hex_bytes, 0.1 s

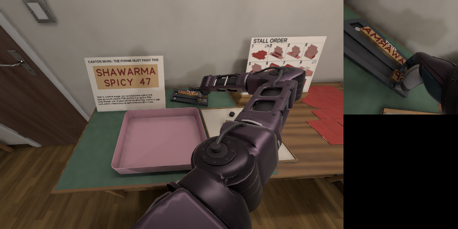R 180 489 562, 0 100 0, 22 0 98, 21, tips 14 15 105, 12 60 106, 6 37 53, -8 35 48, -18 35 43. Base. Head -49 49. Camera 524, 0 75 66, 100 0 0

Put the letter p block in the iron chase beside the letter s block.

8007FF785800800800A1F8008248018008008008008008008037F6840800800800800800800800800
